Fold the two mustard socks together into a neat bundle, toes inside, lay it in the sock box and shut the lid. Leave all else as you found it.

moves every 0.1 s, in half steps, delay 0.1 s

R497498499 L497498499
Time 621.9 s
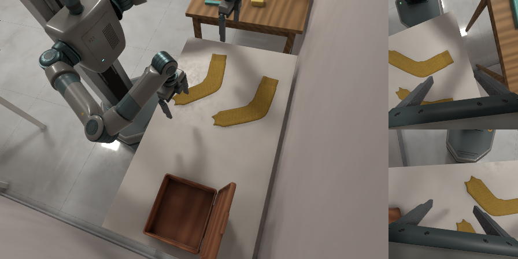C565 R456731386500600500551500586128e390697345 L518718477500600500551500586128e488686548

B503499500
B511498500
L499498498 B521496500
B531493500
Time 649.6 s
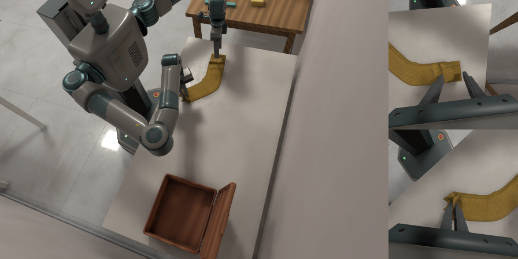C565 R459764418507600503592493538007e443700332 L503753477498600490521510597060e502696566

L513484563484500504500
L513490558486500503500
L508494538
hold
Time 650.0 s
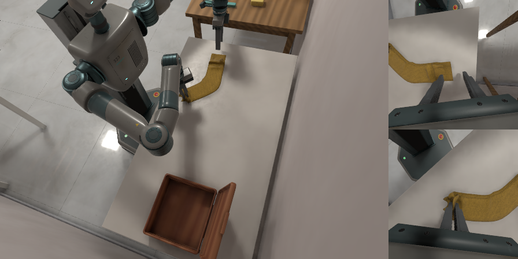C565 R459764418507600503592493538007e443700332 L505751488496598480521520596060e488697580

hold
hold
hold
R500494500499500503500
R501486502497500508500
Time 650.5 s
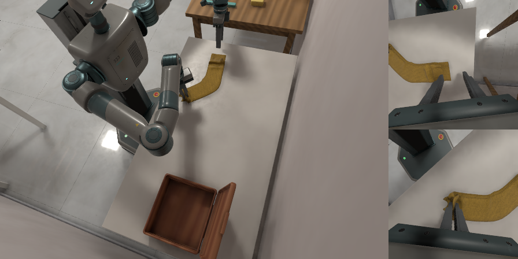C565 R459764418507600503592493538007e443700332 L506750489496598480521521596060e485697583

R504476503496500511500
R504468504495498513500 L498498501
R507464505494496514500
R508464507494496514500
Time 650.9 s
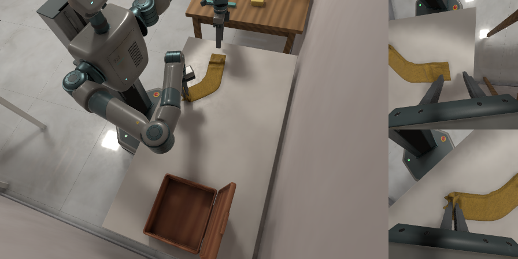C565 R459761418502600501592497539007e445697334 L506750489496598480521521596060e485697583

R510468506495496512500
R510474506495496509500
R506484504496498506500
hold
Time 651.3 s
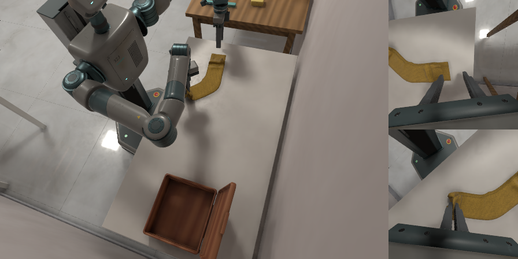C565 R462755420494600497591507541007e447693339 L506750489496598480521521596060e484697583

R500496500
hold
hold
R504494503499496503500
R509488505496494506500 L498498501
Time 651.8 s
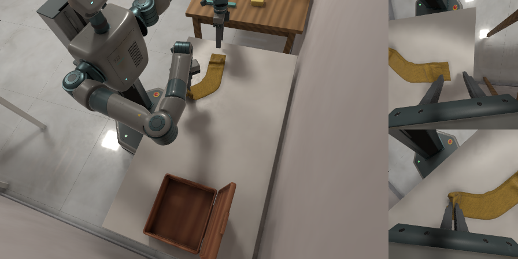C565 R462754420492600496591509541007e448692340 L506750489496598480521521596060e484697583

R517484507495492509500 L500498504498500501500
R521482510495490512500e518482531 L501500506
R521482512493488512500e519466539 L504500507
R525484514492488515500e521450552 L504498507497500499500
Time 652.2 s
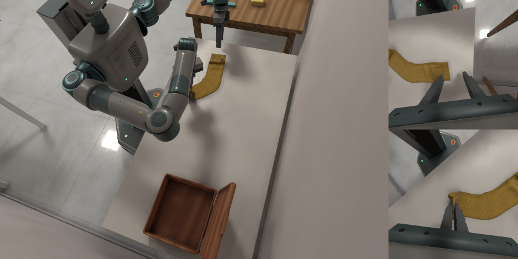C565 R464753421489599494589513544007e450690344 L506750490495598479521521596060e484697584

R528488515492486515500e523458556 L504498509
R529492519492486515500e524462562 L503498510
R530498521490484516500e525466568 L504496509498500501500
R530502521489482514500e526472576 L504498509498500501500
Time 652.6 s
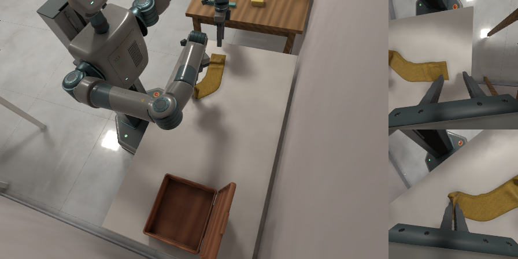C565 R470750424479597487583524550007e454683353 L507751492496597478521522595060e482697585

R533506522489482514500e526478581 L504498509
R533508522489482514500e524476584 L504498509497500499500
R533512522489482514500 L504498509
R530516521489484514500 L504498509498500501500
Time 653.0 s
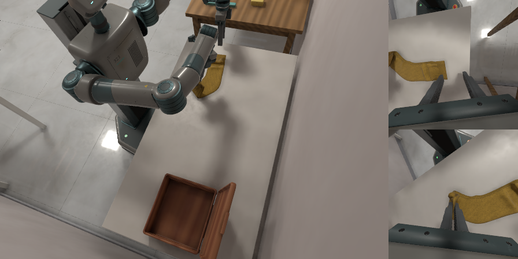C565 R476751428472594479575535557007e458678366 L508751493495597477521524595060e480697586

R527518518488486512500 L504498509498500501500
R521520516487486511500 L503498510
R517520516489488510500e513506572 L502498508
R514522515491488509500e510500571 L501498506497500499500
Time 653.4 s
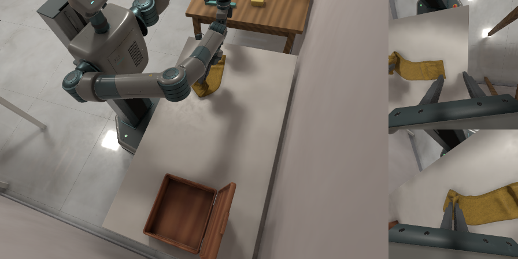C565 R480754431467590471567544560006e461680379 L509751495495597476521525595060e478697588

R513522513492490506500e509504563 L501498506
R512520510494492505500
R507512505 L501498502
R502506504498498501500
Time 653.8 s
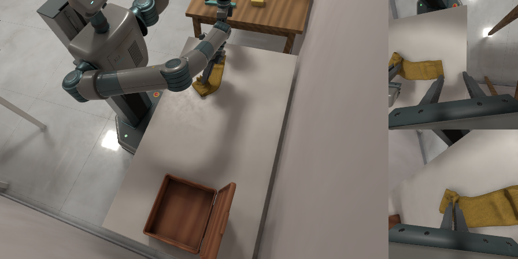C565 R483759434464586463560552561006e462681389 L510751496495597475521526594060e477697589

hold
hold
R497498499
hold
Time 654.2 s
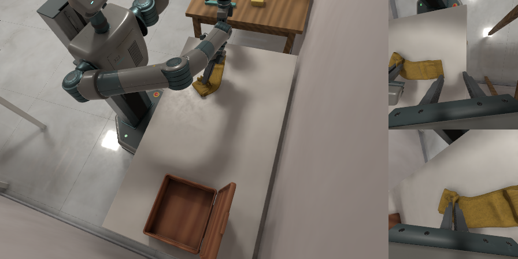C565 R484759434464585462559553561006e463682390 L510751496495597475521526594060e477697589

R501496502498498501500e503522505
R504492504e509562505
R507492505499500503500e508572503
Re506560504
hold
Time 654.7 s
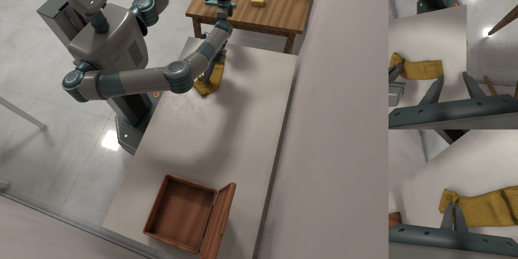C565 R485759435463585461558553561006e464689390 L510751496495597475521526594060e477697589

hold
hold
hold
hold
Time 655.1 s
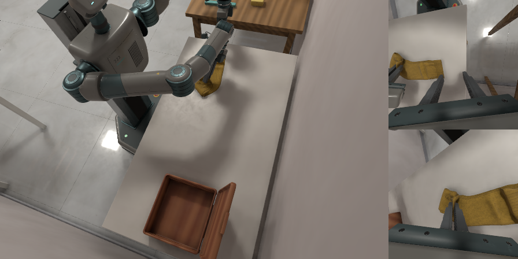C565 R485759435463584461558554561006e464692390 L510751496495597475521526594060e477698589

R498496501500500500520
R498494501
hold
hold
hold
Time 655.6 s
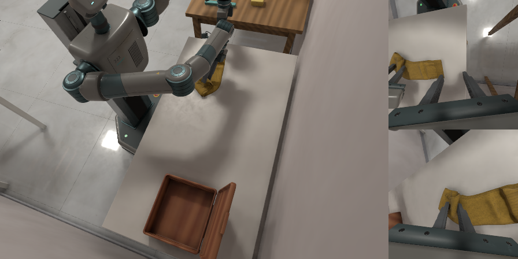C565 R485758435463584461558554561026e464692390 L510751496495597475521526594060e477698589

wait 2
R500498500504500494500
R501500502510498488500e498488479
R502500504517498485500e496472464
R502500504520498481500e491458455
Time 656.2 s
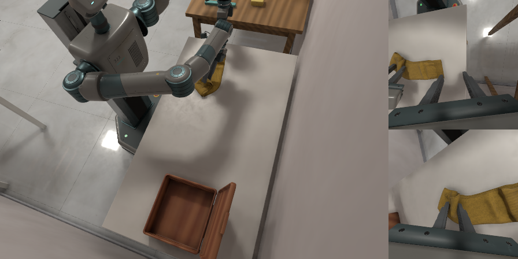C565 R486758435466587464560550563026e464691389 L510751496495597475521526594060e477697589

R503502505523498480500e489448454
R504502507524498477500
R506500508523498480500
R507500510522498480500 L497496499
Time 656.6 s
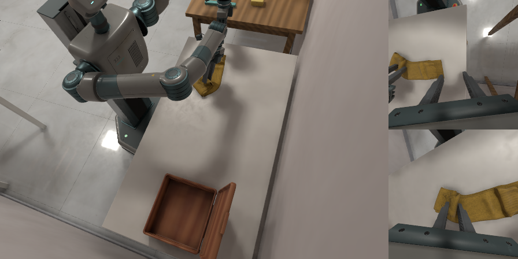C565 R487759436478594475564534569026e462683380 L510751496495597475521526594060e477697589

R510500511519498484500
R512502514517498485500
R512502516515496486500
R514502515515496486500
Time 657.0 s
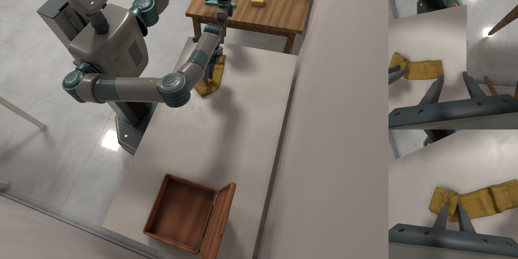C565 R489759439487598485565520573026e460683373 L510751496495597475521526594060e477697589

R512502514514498488500
R511500513511498490500
R507500510
R503498505
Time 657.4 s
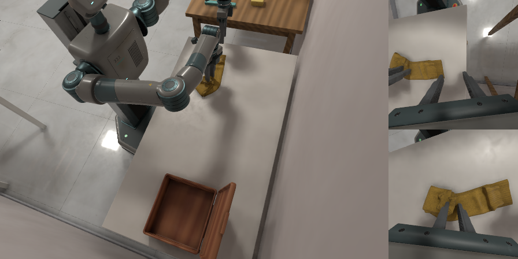C565 R491760441494600493565510575026e460684369 L510751496495597475521526594060e477697589

hold
hold
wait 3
R504498507503498496500
R512500514506498495500
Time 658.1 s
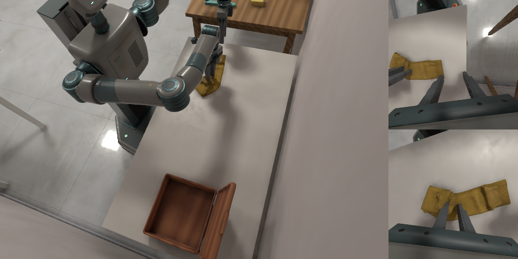C565 R491760442494600493565509576026e460684369 L510751496495597475521526594060e477697589

R517500521510496493500
R519498524512496492500
R519486524510496493500
R515470522
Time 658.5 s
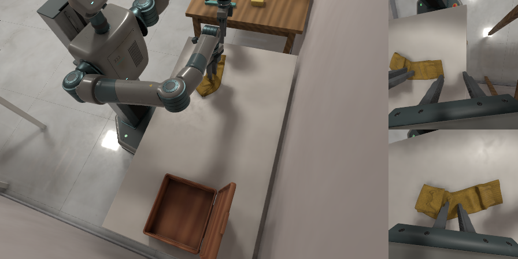C565 R494760445498600498563502577026e460685369 L510751496495597475521526594060e477697589

R508450516503498496500
R498436505
R485430487
R473434473
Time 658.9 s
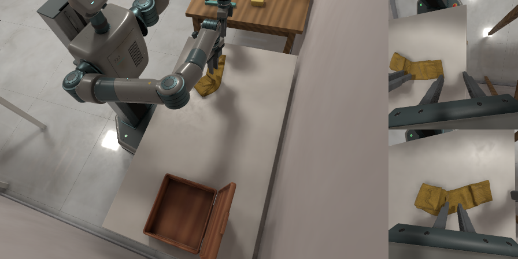C565 R496752447500600500563500578026e460682370 L510751496495597475521526594060e477697589

R467446460
R464460455
R464470449
R463476447
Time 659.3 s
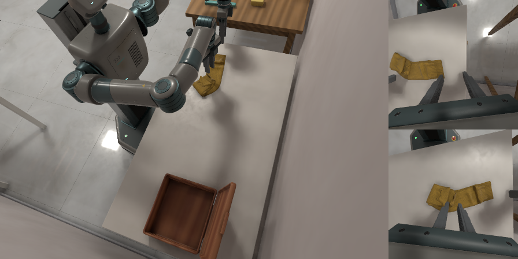C565 R491743441501600500562499578026e457676364 L510751496495597475521526594060e477697589

R461478443
R459480440
R459484440
R459488440
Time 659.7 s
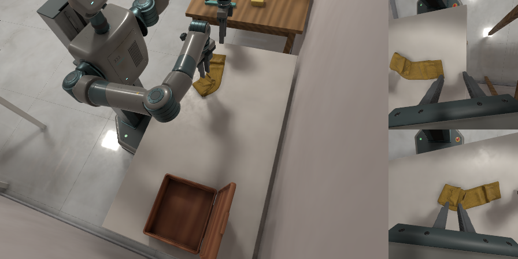C565 R485740431501600501563499578026e452674354 L510751496495597475521526594060e477697589

R460492442
R464492444
R466494450
R472496456e474494461
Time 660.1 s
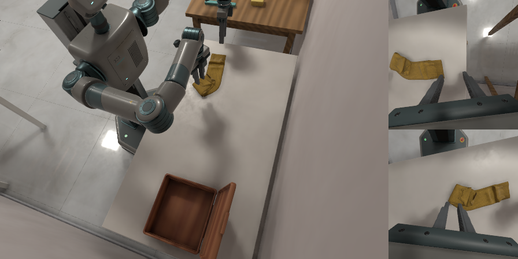C565 R479738421501600500563499578026e447673344 L510751496495597475521526594060e477697589

R479498470
hold
hold
hold
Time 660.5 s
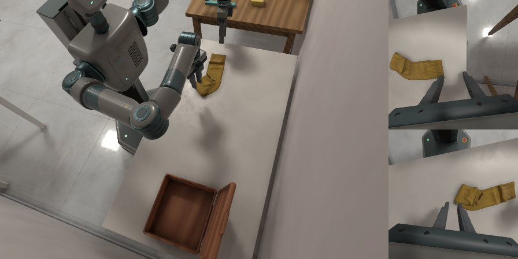C565 R476738417500600500563500578026e443672338 L510751496495597475521526594060e477697589

R486500489502500499524 L495498494500500500484
R474502479503502496500 L492498488502500499500
R463504467503504496500 L488498481
R455504460504506496500 L486498476504500498500
R449504456504506496500 L485498474504502500500
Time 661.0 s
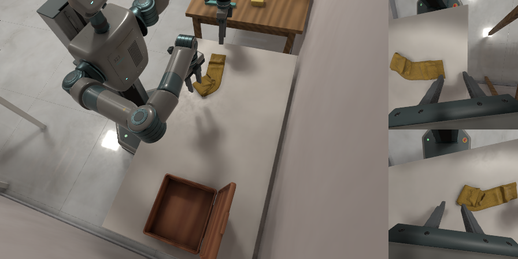C565 R473739414501600501563498577050e441673334 L509751495495597475521525595060e478697588

R442504451506506495500 L483500470504502500500
R438506446506508495500 L485500470504502500500
R434508443506508495500 L484502468
R431508442506508495500 L483502466504500498500
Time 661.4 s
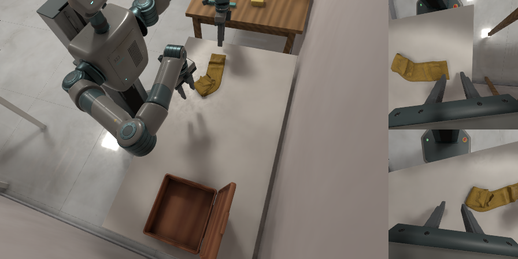C565 R466740407504600504566494575050e432675323 L507751491495597477521523595044e483697584

R429508442508508494500e414512431 L485504465505500497500
R429506442508508494500e407514430 L485504465
R429506442508508494500 L485504465504502500500
R430506443506508495500 L486506467504502500500e534496465
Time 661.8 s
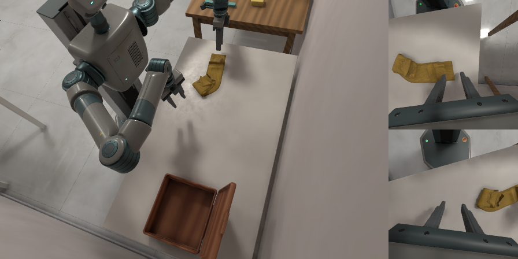C565 R453741396509599509569487571050e418677310 L505752484496598480522520596044e489697579

R433508446506508495500 L488510470e531494464
R440508451504506496500 L489512474504500498500
R449506456504506496500 L490512476504500498500
R464502469 L492512479504500498500
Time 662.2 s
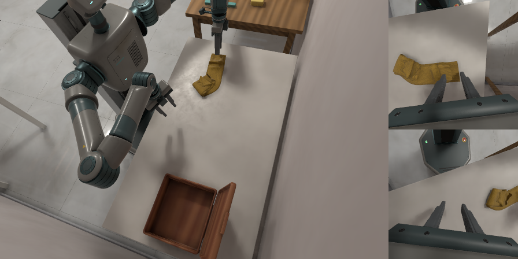C565 R443743386513598512572482567050e401681300 L503754479496598483522518596044e494697574

L497512484504500498500
R492500493 L497508490
hold
hold
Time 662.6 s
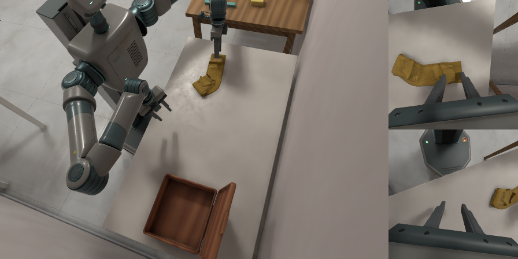C565 R438743382515598513573480566050e393682296 L503756476497599485522516596044e498697570

L497498499
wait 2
L499504498
L499508498
L499516498
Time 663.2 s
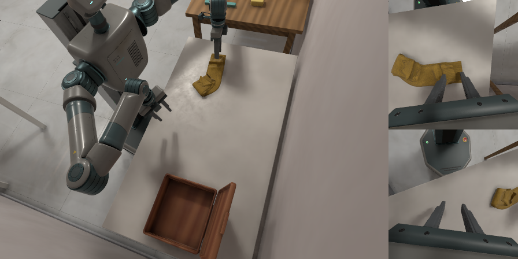C565 R438743382515598513573480566050e393682296 L503756476497599485523516596044e498697570

L499520498
L499522498
L499522498
L499520498
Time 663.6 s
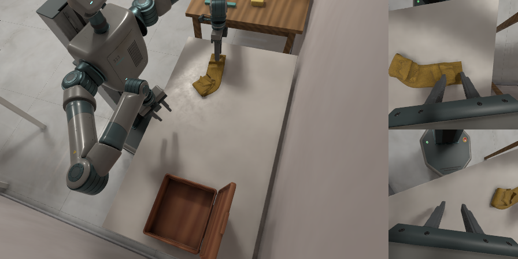C565 R438743382515598513573480566050e393682296 L503759475497599485523516596044e498698570

L499516498
L497510499
hold
hold
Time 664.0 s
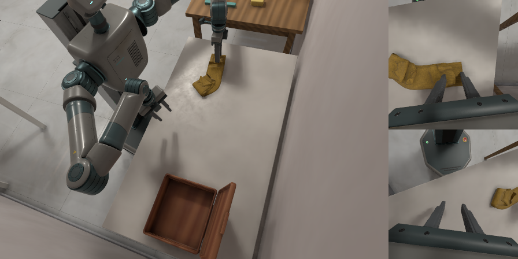C565 R438743382515598513573480566050e393682296 L503763475496599485523516596045e499699570

L496502493496500502488
L496502488494500501500
L496502488494500501500
hold
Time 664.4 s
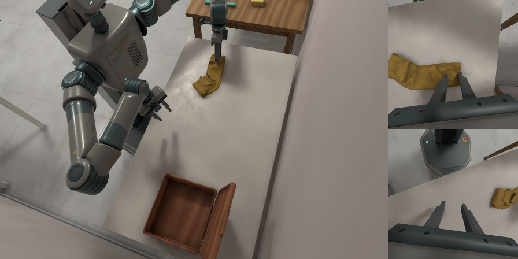C565 R438743382515598513573480566050e393682296 L503763474496599484522517596033e499700570

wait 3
L497502499
hold
hold
L496502493490500503487
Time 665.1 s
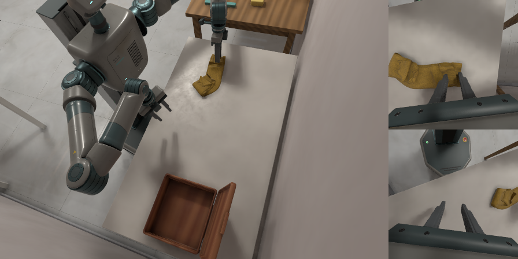C565 R438743382515598513573480566050e393682296 L503763473496598482522518596033e498700570

L495500489482500504500
L496500491482500504500
hold
hold
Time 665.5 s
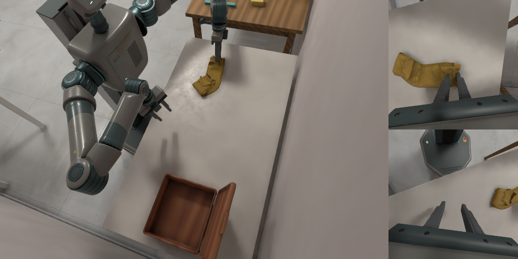C565 R438743382515598513573480566050e393682296 L503763472495597475522526594020e496700573

hold
hold
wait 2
L496502496498500501490
L495502494496500502490
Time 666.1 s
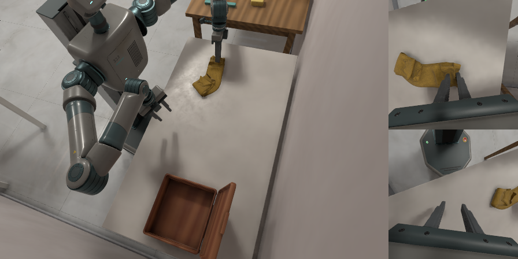C565 R438743382515598513573480566050e393682296 L503763472494596474522527594020e495700574

L496500491494500501495
L496498491492500502495
hold
hold
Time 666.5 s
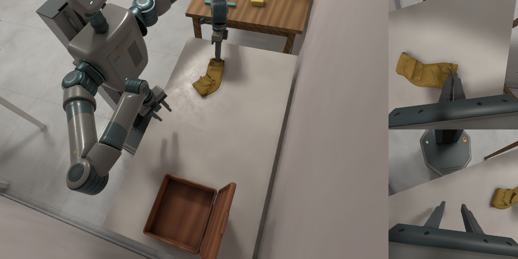C565 R438743382515598513573480566050e393682296 L502763471494595471522530593005e494700574

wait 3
L497500499
hold
hold
L498490496504502498500
L497480495506502499500
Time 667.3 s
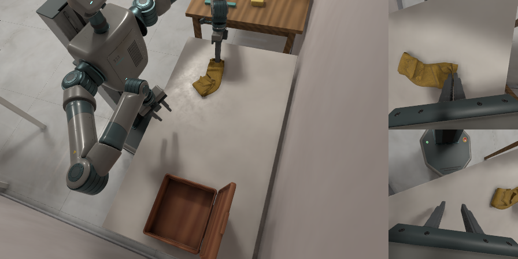C565 R438743382515598513573480566050e393682296 L502763470493595470522531593005e494700575

L496470491508504498500
L495466489510504497500
L494462487512504496500
L492458484513506496500
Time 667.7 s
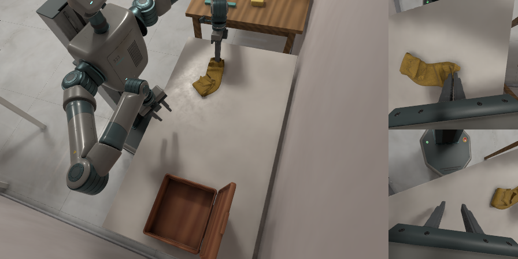C565 R438743382515598513573480566050e393682296 L502759469494596474524527593005e497699571

L491456482515508495500
L489458478515508495500e544474440
L491460478513506496500
L491464478513506496500
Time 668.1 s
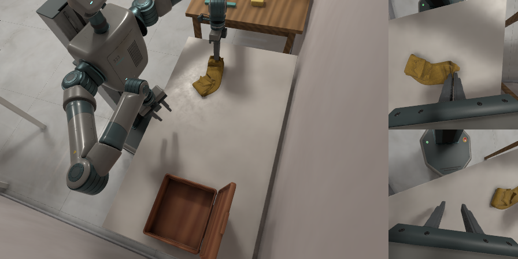C565 R438743382515598513573481566050e394682296 L501753466495598482528519594005e504697563

L490468480512506496500
L491474482510506497500
L492482488
hold
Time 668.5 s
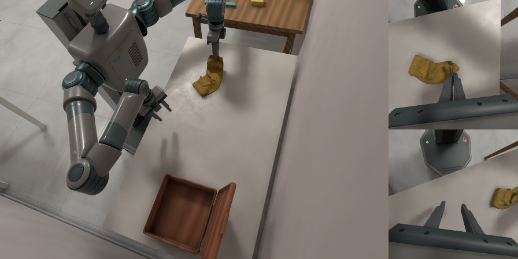C565 R438743382515598513573480566050e393682296 L500748463497599488531512594005e510692554

hold
hold
hold
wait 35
L494492492504502498500
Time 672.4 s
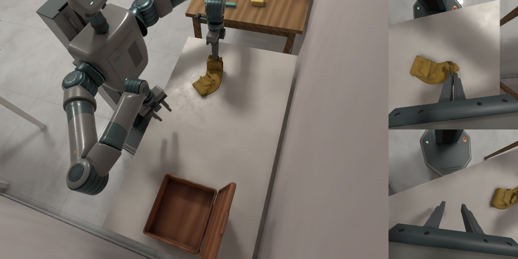C565 R438743382515598513573480566050e393683296 L499746462497599490532511594005e511692552

L490484485505506497500
L487478478507508496500
L485474474509510496500
L483474470511512495500
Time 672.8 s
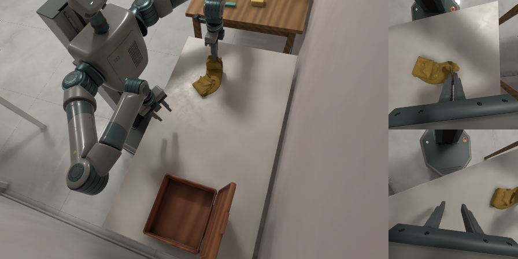C565 R438743382515598513573480566050e393683296 L498744460498600492534508594005e513690548

L481474467513512494500
L480478463513514494500
L477482462513514494500
L473488460514516493500
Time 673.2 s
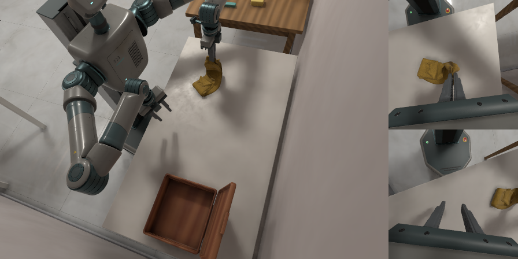C565 R438743382515598513573480566050e393682296 L496740455500600499541500591004e518686535

L470492457514516493500
L468500453515518490500
L466506454515518490500e511468392
L469514455515520490500e503458394
